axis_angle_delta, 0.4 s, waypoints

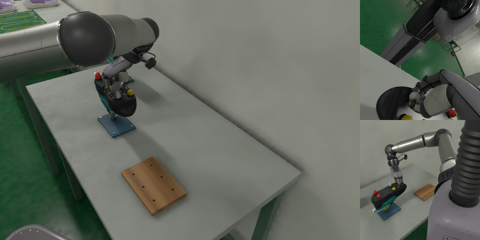R 372 -302 182, 0 0 -100, -60 80 0, 10, tips 12 26 104, 19 50 105, 4 49 105, -9 36 47. Base. Camera -194 -743 619, 73 31 -61, 40 -92 2

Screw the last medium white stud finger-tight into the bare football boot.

position: -0.1 -0.2 0.0; rotation: 0.01 0.00 -1.00 9.6; gripper: 0.0; thumb: 0.7 3.7 -2.2; index: -0.4 -2.1 -1.0; middle: 0.0 -2.0 -1.2; ring: 0.0 0.0 0.0
base: 0.0 0.0 0.0
